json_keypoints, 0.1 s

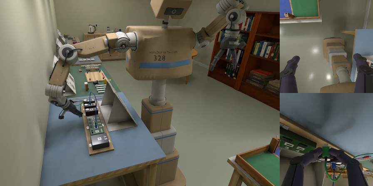R -22 -555 59, -39 45 -80, -75 -66 0, 13, tips 0 -16 146, 0 13 146. L 380 152 450, 0 0 -100, 0 -100 0, 126, tips 0 75 146, 0 -74 147. Base. Camera 1050 -574 705, -84 34 -43, 36 93 4
{"right": {"points": [25.2, -609.3, 155.1, -9.8, -544.2, 59.1, -34.5, -566.0, 59.0], "thumb": [0.0, -16.2, 145.8], "index": [0.0, 13.3, 146.2]}, "left": {"points": [380.3, 152.2, 570.3, 380.1, 79.2, 450.2, 380.1, 225.3, 450.3], "thumb": [0.0, 74.6, 146.0], "index": [0.0, -74.1, 146.5]}, "base": [0.0, 0.0, 0.000]}

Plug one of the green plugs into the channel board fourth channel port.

{"right": {"points": [6.2, -600.5, 137.0, -34.1, -529.1, 48.7, -50.5, -541.4, 48.7], "thumb": [0.0, -5.2, 140.8], "index": [0.0, -2.7, 139.2]}, "left": {"points": [380.1, 152.1, 570.2, 379.9, 79.1, 450.2, 379.9, 225.2, 450.2]}}
